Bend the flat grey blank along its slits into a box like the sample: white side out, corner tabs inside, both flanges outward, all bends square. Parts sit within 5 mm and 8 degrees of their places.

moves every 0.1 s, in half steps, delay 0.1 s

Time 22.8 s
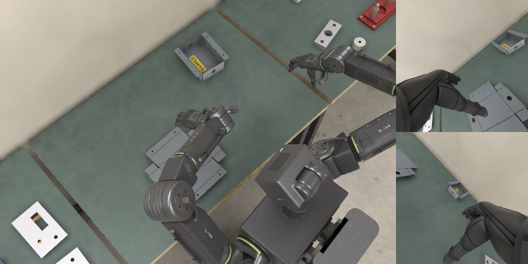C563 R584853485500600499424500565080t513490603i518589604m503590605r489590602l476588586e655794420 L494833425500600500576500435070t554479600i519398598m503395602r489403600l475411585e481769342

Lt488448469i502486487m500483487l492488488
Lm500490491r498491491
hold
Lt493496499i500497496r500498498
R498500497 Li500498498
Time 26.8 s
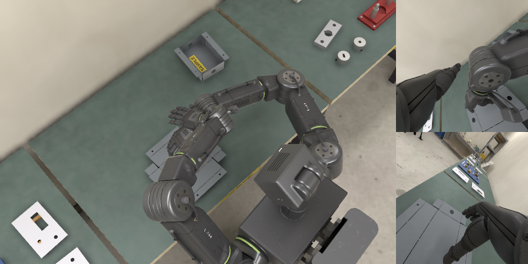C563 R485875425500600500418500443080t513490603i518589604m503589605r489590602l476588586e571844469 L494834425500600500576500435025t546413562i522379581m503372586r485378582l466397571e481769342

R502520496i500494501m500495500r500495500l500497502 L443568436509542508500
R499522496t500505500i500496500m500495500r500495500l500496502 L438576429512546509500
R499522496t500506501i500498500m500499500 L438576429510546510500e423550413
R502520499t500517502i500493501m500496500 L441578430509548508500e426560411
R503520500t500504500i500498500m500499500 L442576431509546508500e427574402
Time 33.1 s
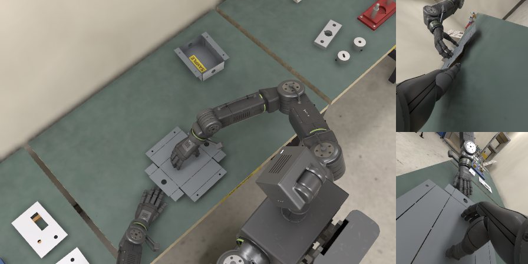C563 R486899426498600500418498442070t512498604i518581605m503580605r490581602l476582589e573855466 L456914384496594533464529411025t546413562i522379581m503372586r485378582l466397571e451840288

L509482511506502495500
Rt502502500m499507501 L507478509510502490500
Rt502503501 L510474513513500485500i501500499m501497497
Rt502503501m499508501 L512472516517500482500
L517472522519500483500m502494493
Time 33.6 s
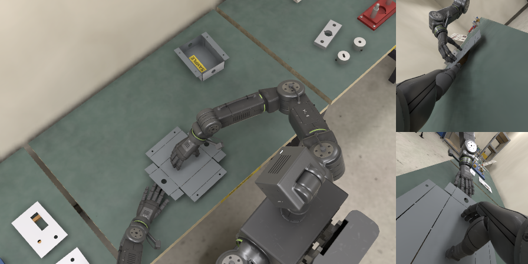C563 R485899425498600500418498442071t512497604i518581605m503580605r490581602l476582589e573855466 L458910386503592538466537414021t546413562i522382584m503376591r485379583l466397571e452843286

L522476526521500481500r500499499e517544487
Rm499509501 L525480529519500483500m501493491e518550491
Rm499509502 L529486531518500484500i501496495m501492491e519554495
Rt502504501 L529490531516502485500i501495493
Rm499510502 L528494529515500486500i501495493m501492490
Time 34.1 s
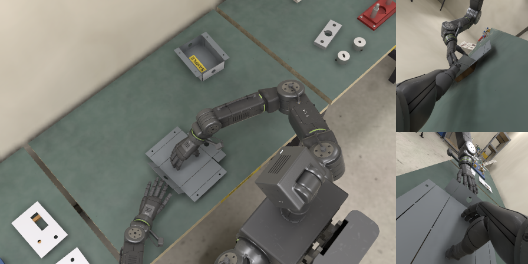C563 R485899425498600500418499442070t512497604i518581605m503580605r490581602l476582589e573855466 L463907391514586549471551419021t546413562i522384586m503375590r485378582l466397571e456852284

L522494526513500490500i501495492m502493491
Rm499510501 L520496522509500493500i502495491m502492490
L513496517i502494490m502491489
Rm499511501 L509498511i502495491m502492490e507516502
L491498502i502496492m502495493e508512497
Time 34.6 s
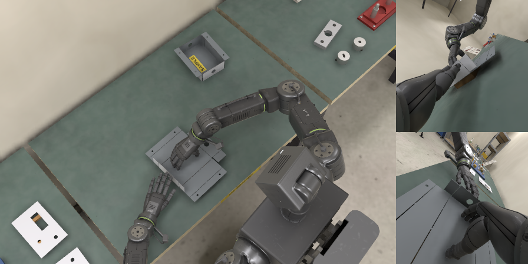C563 R486898426498600500418499442070t512498605i518581605m503580605r490581602l476582589e573855466 L466906395518582555475557422027t546413562i522379579m504367580r485378582l466397571e457858285

L472500494i502497495m501500500e509512493
Rt503503501 L468502492i502499498m499503504
Li500501504m499504505
Rt503502500 Li499502506m499504505
Lm500503504
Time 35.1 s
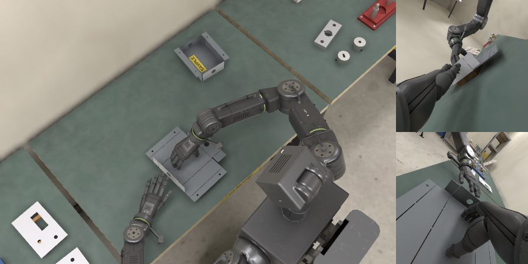C563 R486898426498600500418499442070t512499605i518581605m503581605r490581602l476582589e573855466 L462906393518582554474557422027t546413562i523377577m504370583r485378582l466397571e459859284

Li499502503
Rt503502500 Li500502502
hold
Li500500501
Rt503501500 L496504501
Rt503501501 L494504502
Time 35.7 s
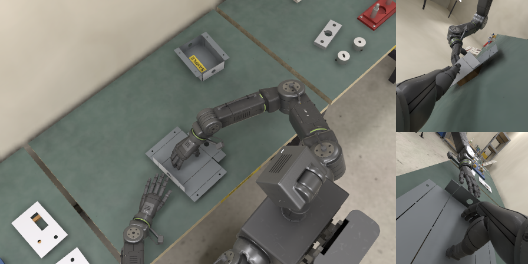C563 R486899426498600500418498442070t512499604i518581605m503581605r490581602l476582589e574855466 L462906393518582554474557422025t546413562i523379581m504371585r485378582l466397571e459859284

L494504502
Rm498510500
hold
hold
L474506522497512502500
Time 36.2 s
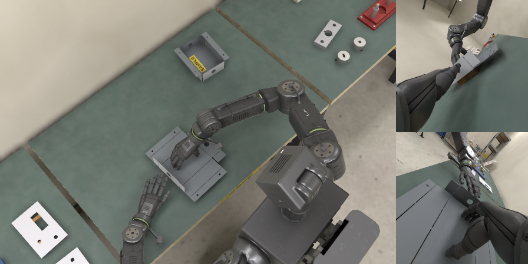C563 R486899426499600500418499442071t512498605i518581605m503583605r490581602l476582589e573855466 L462907393518582554474557422025t546413562i523379581m504371585r485378582l466397571e459859285

Rm499508501 L449512542494524505500e483522569
L428516561491534507500
R502532503t504501500 L422518566489536506500
Rm500507501 L422518566488536507500
L426516565488536507500
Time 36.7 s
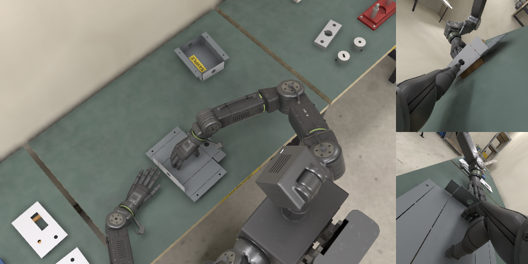C563 R486899426498600500418499442071t513498604i518581605m503583605r490581602l476582589e573855466 L449910403526585545456552427025t546413562i523379581m504371585r485378582l466397571e455864304

L449512562491530507500
Rt503501501m499506501 L474508558494522505500
Rm499506502 L498506550495514504500
L512504541497512502500
Rm499505501 L523502533498512501500
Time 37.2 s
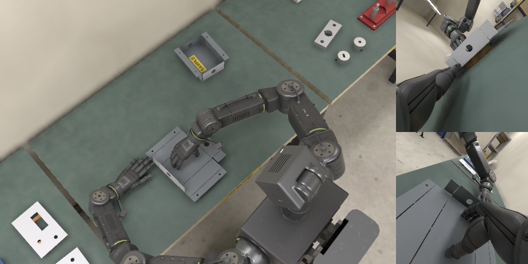C563 R485899426498600500418499442071t513498605i518581605m504582605r490581602l476582589e573855466 L443911414530588537443548433025t546413562i523379581m504371585r485378582l466397571e454864326

Rt502501500m499506501 L534500527497516500500i500499499
L540502519497516500500i500499499e501494524
Rt502503500m499507502 L541502511496518501500i501499499e498492514
Rt502504501 L536502500497518502500e498494507
L528502494497518502500i504499499
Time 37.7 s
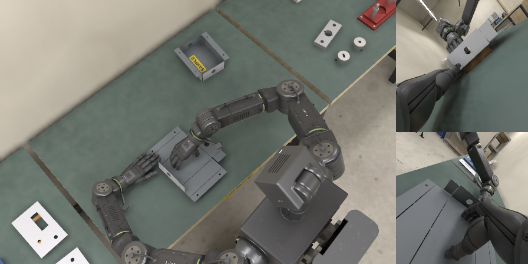C563 R485899426498600500418499442072t513497604i518581605m504582605r490581602l476582589e573855466 L450911416535588532437548439025t546413562i516380582m504371585r485378582l466397571e455863331

Rm498506502 L518500494498514501500i507499499
Rt501503501 L509500498i508501500
Rm498505502 L484496505500498503500i510499499
L462492509501490504500i511501500
Rt501503500 L461492508i510499497
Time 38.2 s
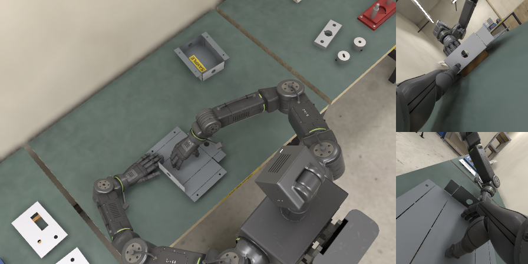C563 R486898426498600500418499442071t513498605i518581605m503583605r490581602l476582589e573855466 L448910417535588531435547440024t546413562i523382585m504371585r485378582l466397571e455862333

Rt500503501i500498501m500500501 Li505498496
Rt500507501i500495501m500498500 L490500503501498502500i499497496
Rt500511501i500493501m500496500
Rt500515501i500493501 Li497497497
Rt500515501m500496501
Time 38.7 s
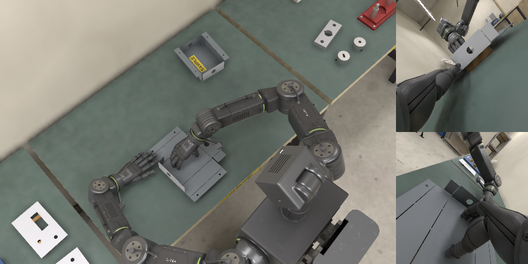C563 R485899426499600500418499442070t513497605i518579606m503582605r490581602l476582589e573855466 L446910417534588532436547439024t546413562i523381583m504371585r485378582l466397571e455862334

Rt500513501i500494501m500497501 Li500497496
Rt500512501
L501500502
Ri500495500
hold
Rt500511501
Ri500496501
Rt500509501i500497501
Rt500507501m500498501
Rt500506501i500498500 L489500483498496501500
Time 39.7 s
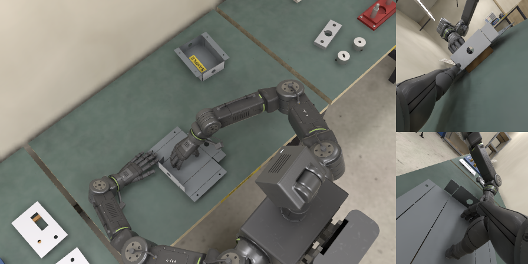C563 R485899426499600500418499442071t513498605i518580606m503582605r490581602l476582589e573855466 L446910417534588532436547439025t546413562i523380582m504371585r485378582l466397571e455862334

Rt500507501i500497500 L470496452496492505500
L474496421495488506500
L505498405495488506500e481490368
Rt500506501i500498501 L544500400496490505500e490488353
Rt500505501i500499501 L571502402497492502500e502484352
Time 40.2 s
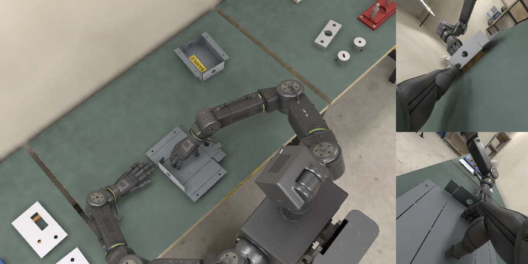C563 R485899425499600500418499442071t513497605i518579605m503582604r490581602l476582589e573855466 L445909403528591532438542434025t546413562i523379582m504371585r485378582l466397571e452860314

Rt500504500m500499501 L582502404497494502500e510480363
Rt500505501i500499500m500498501 L586504405497494502500e518476373
Rt500509501i500497500m500497501 L587502407497494502500e522470382
L587502407498494501500e527464391
Rt500508501m500498501 L587502410498494501500
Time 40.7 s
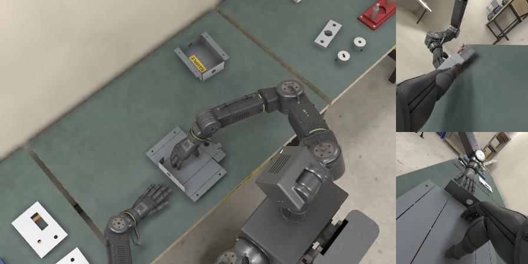C563 R485899425499600500418499442071t512497605i518579605m503582604r490581602l476582589e573855466 L464910381522592532441539429025t546413562i523379581m504371585r485378582l466397571e455855288

Rt500507501i500498500 L589504416498494501500
Rt500505501i500499500 L584504445498496501500
Rm500499501 L573504489498498501500
Rt501504501 L559502533
Rt501503500i500500501 L550500558
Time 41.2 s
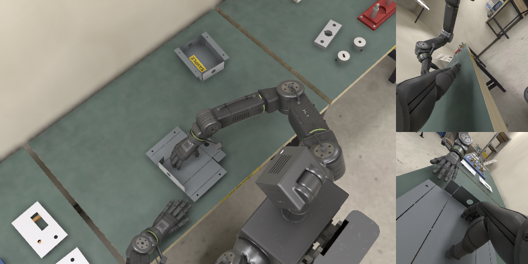C563 R485899425499600500418499442071t512497605i517579605m503581604r490581602l476582589e573855466 L478910374520593532442538427025t546413562i523379581m504371585r485378582l466397571e459851277

L541500559499500498500
L537500547
L528500536e487510533
L521500534
Rt501502501 L514502537
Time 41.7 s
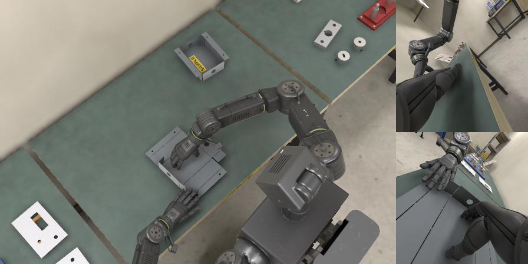C563 R485899425498600500418498442071t512497604i517579606m503581605r490581602l476582589e573855466 L485910382521592532443538427025t546413562i523379581m504371585r485378582l466398573e457854284

L507502542l501499499
Ri501501499 L499502541
Rt501504501 L491502537l499498498
Rt501508501i501499500m501498501 L486502528l497498497
Rt501507501 Ll496499498
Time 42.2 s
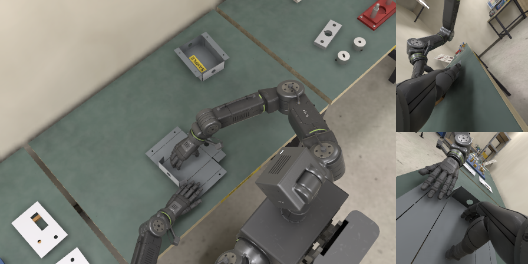C563 R485899425499600500418499442071t512497604i517579605m503581604r490581602l476582589e573855466 L485910389521592533443539428025t546413562i523379581m504371585r485378582l472397573e455857290

R505532504t501505501i500499501m501499501 L497498502l495498497
Rt501504501i500499500 L507494482
Ri501500500 L510494474l494497496
Rt501505501i500499500 L506496478l494499497
Rm500498501 Ll498500499
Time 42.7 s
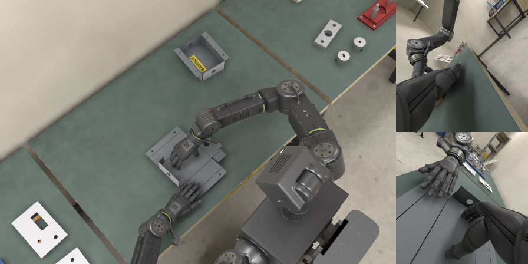C563 R485899425499600500418499442071t512497605i518579605m503582604r490581602l476582589e573855466 L486909386520593532443538427025t546413562i523379581m504371585r485378582l465396571e456855287

Ll500501501
hold
L500500503
R505528504 L500494503
R505504504t500502500i500502500m500501501r500502500l500502499 L500466500
R506474505t500496500i500506500m500505501r500506500l500504498 L499434498
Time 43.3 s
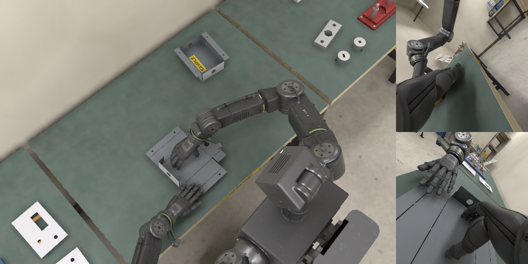C563 R486899426499600500418499442071t512498605i517580605m503582604r490582602l476582589e573855466 L486908386521593532443538427025t546413562i523379581m504371585r485378582l466397572e455854287

R516446511500502500500t500492499i500509499m500507501r500508500l500506497 L497406502498500501500
R529424521498504504500m500506500 L496398511497498502500e486454501
R557434537498508507500 L489406534491496505500e474458532
R578458556495510509500 L480422559483494508500
R594480569493512511500 L471438583479492512500
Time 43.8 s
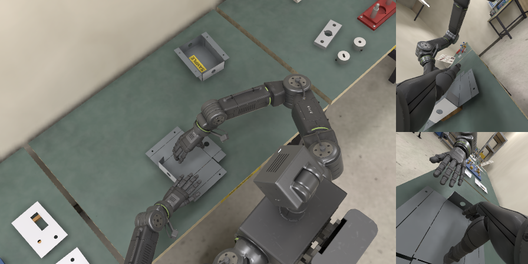C563 R493888431496600499416496445080t512490603i517589604m503589605r490590602l476588586e583850469 L483889390518594528443533425025t546413562i523379581m504371585r485378582l466397572e452846289

R599488575491512512500 L467448594477490513500
R600490577491512512500 L465452598477488513500
R595490571493512511500 L467456591477488513500
R569492550495508506500 L476468564485492509500
L489482534
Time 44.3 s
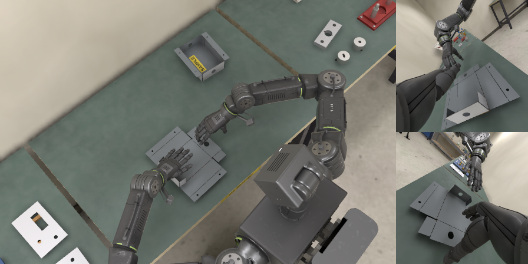C563 R511885446488599494413487453080t512490603i517589604m503590605r490590602l476588586e609844469 L476880408509599512447515417025t546413562i523379581m504371585r485378582l466397572e446841311

hold
hold
hold
hold
hold
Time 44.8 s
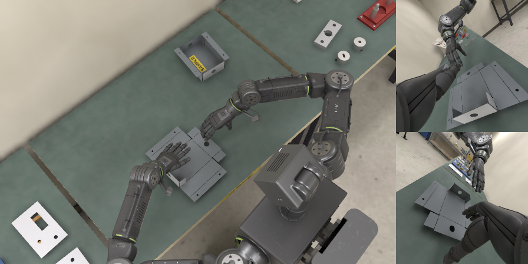C563 R513885447488599494413486453080t512490603i517589604m503590605r490590602l476588586e611844468 L475879410508599512447514416025t546413562i523379581m504371585r485378582l466397572e446840313

hold
R500500497 L502500496
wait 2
L502500496
hold
R500500497
hold
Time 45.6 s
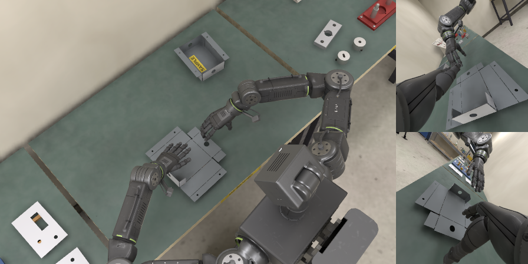C563 R513885447488599493413486453080t512490603i517589604m503590605r490590602l476588586e611844468 L476879409508599512447514416025t546413562i523379581m504371585r485378582l466397572e446840313

Lt503501501i499500500
Lt516516510i498507508m499505506r500502502l501500500
Lt518540525i497517516m499515513r501508508l502502503
Lt499563537i496525519m499527517r503517513l504504505
Lt464575532i497524515m500529513r503522515l507509510
Lt454560518i498516508m500520507r503522512l507511510
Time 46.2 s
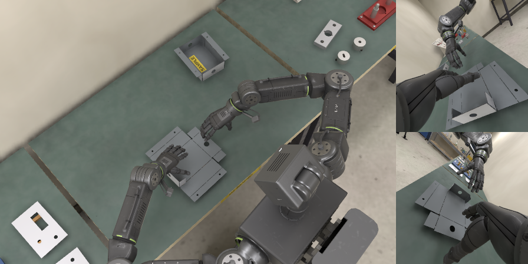C563 R513885447488599493413486453080t512490603i517589604m503590605r490590602l476588586e611844468 L476879409508599512447514416061t552474601i518403601m503398603r488395595l471402577e446840313

Lm500512502r502515507l505508507
Lt484517498l502504503
Lt492507498m500503500r500503501l502504503
R502500499 L502498499t494500500i500503501m500502500r500502500
R521510511502504506500 L514500525494504505500t496492501i500509501m500507500r500507500l501505503
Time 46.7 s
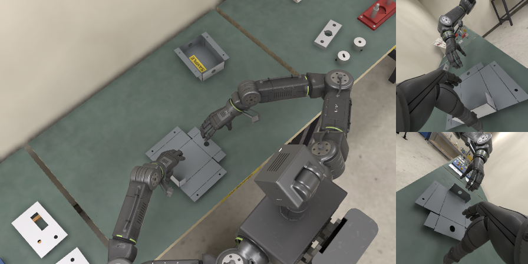C563 R513885447488599494413486453080t512490603i517589604m503590605r490590602l476588586e611844468 L476879409508599512447514416081t515510604i518411604m503410605r490410602l476412586e446840313

R549526530505510514500 L531500560484508512500t498487501i500509501m500512500r500512500l501509504e502480597
R575540548507514519500 L540518575480510513500t499495500i500506500m500512500r500512500l500509504e507484621
R588548558508514524500 L537540567483508513500t500497499i500506500m500505500r500505500l500502501
R590548557508514524500 L525562542489504509500t500500499i500502500r500503500l500502501
R587548554508514524500 L511574517t500487501i500507501m500503500
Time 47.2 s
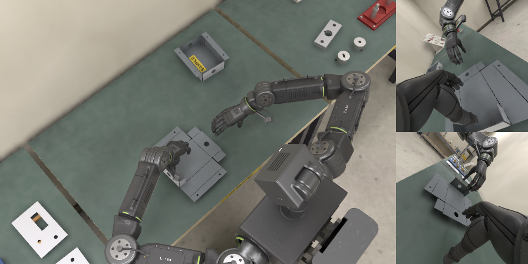C563 R525893456475597499412476460080t512490603i517589604m503590605r490590602l476588586e628838462 L481884421501600500442501418064t513499604i518423605m503422605r490423602l476420590e447839331

R567536541508512517500 L501562502t500498500i500501500m500501500
R540522525 L498538497m500502500
hold
L502504499
hold
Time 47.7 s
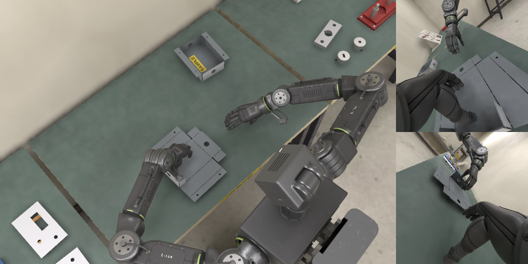C563 R534898462468595504411471464080t512490603i517589604m503590605r490590602l476588586e634833459 L481892422500600500442500418060t513497604i518424605m503424605r490424602l477422591e448843332

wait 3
L499498496
R500496497
L499496496
hold
hold
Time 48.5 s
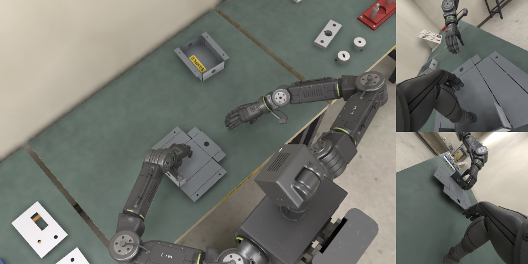C563 R534897462468595504411471463080t512490603i517589604m503590605r490590602l476588586e634833459 L481892422500600500442500418060t513497604i518424605m503424605r490424602l477422591e448843332

hold
L500500497
L500514497
L500534497
L500550497
L499558496
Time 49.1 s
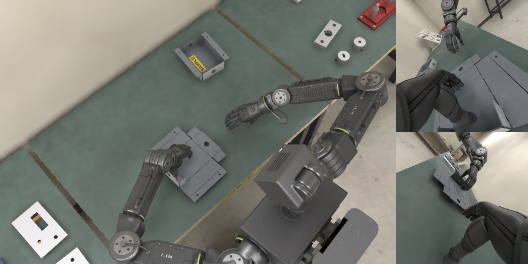C563 R534897462468595504411471463080t512490603i517589604m503590605r490590602l476588586e634833459 L482895421500600500442500418060t513497604i518424605m503424605r490424602l477422591e449845332

L499546496
R500500497 L498534494
Lt500499501
Lt501498501
R496500501 L496534495
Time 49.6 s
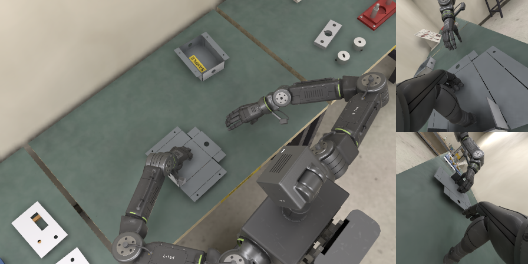C563 R534897461468594504412471463080t512490603i517589604m503590605r490590602l476588586e634833459 L482898422500600501442501418060t512498604i517425605m503425604r490424602l477422591e449847332

Li501500501m501498502
Rt502500500i500501500
Rt519510502i501508497m500504500r500501500 Lt501497501
Rt543536496i502516491m500513497r499509497l499502499
Rt548561480i504527482m500525492r498514494l496507495
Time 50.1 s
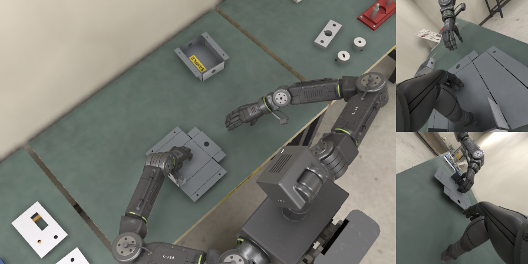C563 R534897461468595504412471463076t545510603i519599600m503599604r489595601l476589585e634833459 L482898422500600501443501418060t513498605i518425606m504426605r490424602l477422591e449847332

Rt526575464i504525480m501531484r496526484l492512490 Lt501497501
Rt494564464i503517484m501520488r497518488l492512489 Lt501496501m500497502
Ri501506493m501512491r498511491
Ri501504495m500506495r499506494 Li500499500
Rt492506496i501503497m500504496r499506494l499502498 Lt501496500
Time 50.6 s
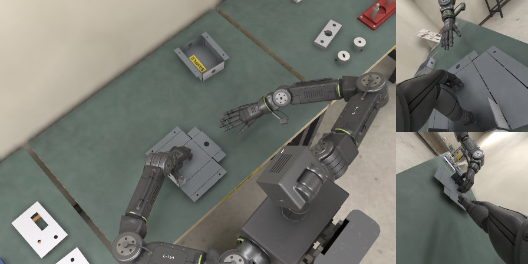C563 R534897461468595504412471463026t551584564i522618585m504628588r485618586l467602574e634833459 L482898422500600501443501418060t513498605i518425606m504426605r490424602l477422591e449847332

R494506499t495503498m500502497r500504496l499502498 L498536494t500497500m500499501
R492526496t497502499i500502497m500500499l499503496 L498538494t500492500i500503500m500501500
R488548491i500502497m500499500l499502498 Lt501485500i500507500m500503500
R486562488i500501499m500499500 L498536494t501487500i500506500
R484568489m500503496 L496534495t501490500i500505500m500501500
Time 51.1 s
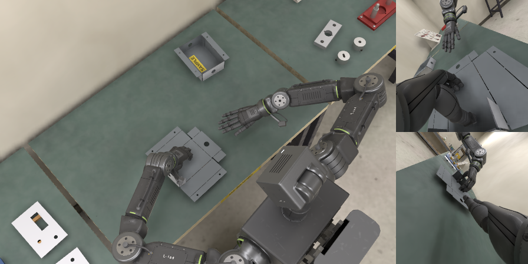C563 R533903460468595504412471463023t547587563i523621580m504625591r485622582l466604571e632836460 L482898422500600501443501418060t512498604i517425605m503426605r490424602l477422591e449847332

R484568489i500499501 Lt501493500i500503500
R483560488l500501499 L496532495t501494501m500500501
R478542482e475524510 Lt501495501i500502501
R473522475 Li500501501
R468508472m500499500 Lt500496501
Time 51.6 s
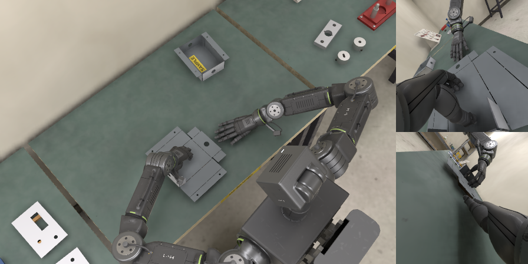C563 R529914457468595504412471464023t546587563i522620581m504626589r485622582l466604570e627843462 L482898422500600501442501418060t512498604i517425605m503426605r490424602l477422591e449847332

R469500473m500502497
R477494480m500503496 Lt500497500
R485486487497500502500
R491482492492500506500 Lt500496500
R491476492487500513500
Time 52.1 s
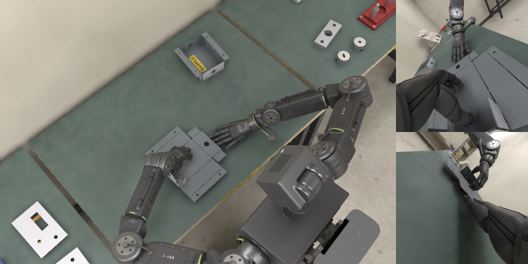C563 R525913453467594503412470464021t546587563i522617586m504626590r485622582l466604570e625844463 L482898422500600501442501418060t512498604i517425605m503426605r490424602l477422591e449847332

R487474490483500518500i501503497 Lt500497501
R481472485482500519500i501504496m500504495 Lm500499501
R477474480482500519500m500504494
R472476476482500519500i501505495m500505493
R468482472482500519500i500505494m499506492
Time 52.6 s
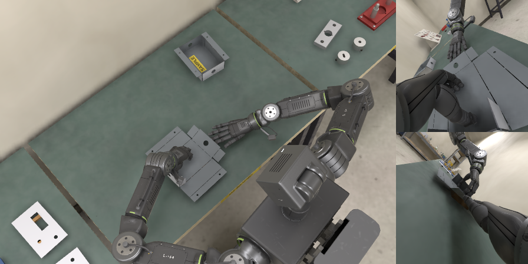C563 R522908450456589492416456469020t546587563i522617586m504624592r485622582l466604570e626847461 L482898422500600501442501418060t512499604i517426605m503427605r490424602l477422591e449847332

R467486470483500518500i501506493m500507490 Li500499500
R468492472485500517500i501507492m500507490
R470496475488500514500i501507491m500507489
R474498477i501506491m501506490e496542485
R481500482495500506500i502505492m501504492e496532488
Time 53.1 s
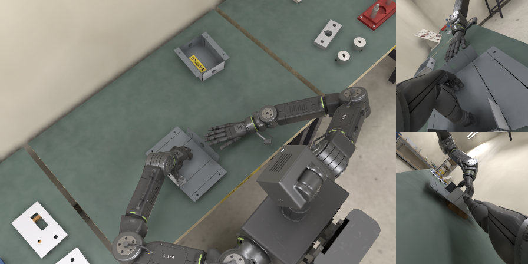C563 R517906445447583483421444474025t546587563i521620581m502629584r485622582l466604570e625856458 L482898422500600501442501418060t512499604i517426605m503426605r490424602l477422591e449847332

Rm502505492
R493502498m501502498
R502502516i504502497m500500501
R509502531i502500501m500498505e509504493
R508502529i500498504e509506493
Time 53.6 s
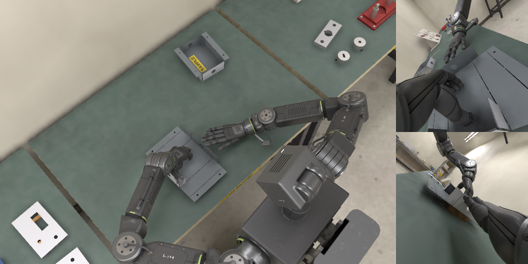C563 R516906445445582482422442475028t546587563i524624576m504632580r485622582l466604570e626858457 L482898422500600501442501418060t512498604i517425605m503426605r490424602l477422591e449847333

Ri499497505m500498504
Rm500497504
Ri499498502
Ri499499501
hold
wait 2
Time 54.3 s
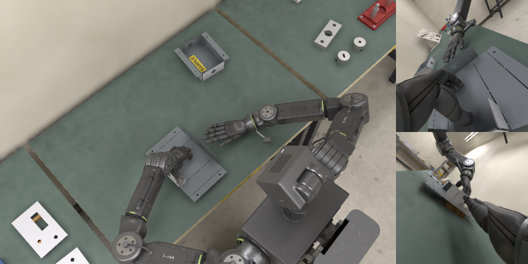C563 R517906447445582482422443475025t546587563i522621581m504629586r485622582l466604570e627859456 L482898422500600501442501418060t512498604i517425605m503426605r490424602l477422591e449847332

R495504504
hold
hold
hold
R477508526502488496500
R458512550504476492500
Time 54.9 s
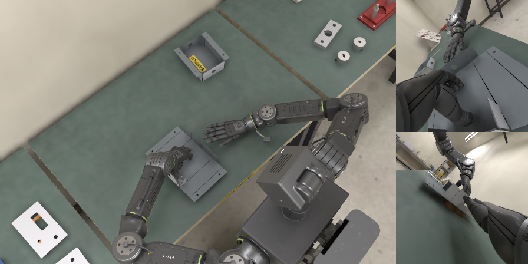C563 R516907448446582482422443473025t546587563i522621581m504629586r485622582l466604570e626860457 L482898422500600501442501418060t512498604i517425605m503426605r490424602l477422591e449847333

R440516572507466489500
R434516579507464489500
R434518579507464489500
R435516573507466489500e372518521
R438512551507472489500
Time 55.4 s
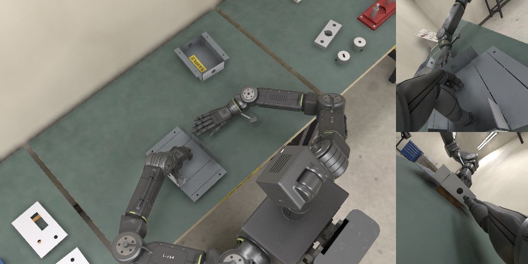C563 R504910463457586473429449452025t546587563i522621581m504629586r485622582l466604570e603867461 L482898422500600501442501418060t512498604i517425605m503426605r490424602l477422591e449847332

R443508524505478491500
R450504501504484495500
R457502487502488496500
R466502479502488499500
R471502466500486497500
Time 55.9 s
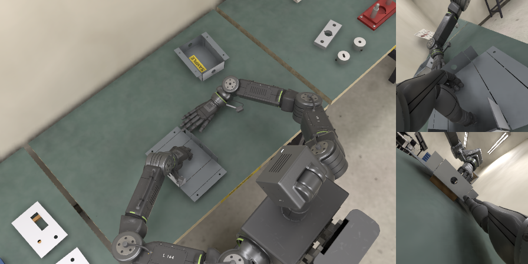C563 R495911465463588469434452442024t546587563i523620582m504629586r485622582l466604570e588868462 L482898422500600501442501418060t512499604i517426605m503427605r490424602l477422591e449847332

R479504460500484497500
R490502457499482496500
R500502464502482496500i503501499
R506502472500482497500i506501499
R505502481502486499500i508502499
